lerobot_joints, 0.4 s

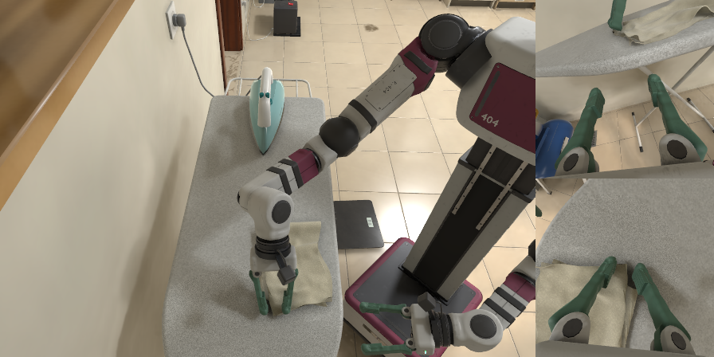R joints 52 18 37 -136 71 -54, 634 -135 906, 33 41 -85, 76 -65 -2, 27. L joints 10 -3 64 -98 43 -98, 510 15 853, 63 -73 -26, -76 -65 1, 70. Torso joints 790. Camera 858 88 1642, -45 -49 -75, -74 68 0
{"right_j1.pos": 52.3, "right_j2.pos": 18.0, "right_j3.pos": 36.9, "right_j4.pos": -136.4, "right_j5.pos": 70.6, "right_j6.pos": -54.4, "right_grip.pos": 27, "left_j1.pos": 9.8, "left_j2.pos": -3.4, "left_j3.pos": 63.8, "left_j4.pos": -97.8, "left_j5.pos": 43.3, "left_j6.pos": -98.3, "left_grip.pos": 70, "t1.pos": 790.2}

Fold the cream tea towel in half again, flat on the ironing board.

{"right_j1.pos": 52.4, "right_j2.pos": 17.6, "right_j3.pos": 34.3, "right_j4.pos": -136.1, "right_j5.pos": 68.6, "right_j6.pos": -56.0, "right_grip.pos": 24, "left_j1.pos": 9.9, "left_j2.pos": -3.4, "left_j3.pos": 63.5, "left_j4.pos": -97.7, "left_j5.pos": 43.3, "left_j6.pos": -98.3, "left_grip.pos": 70, "t1.pos": 790.1}
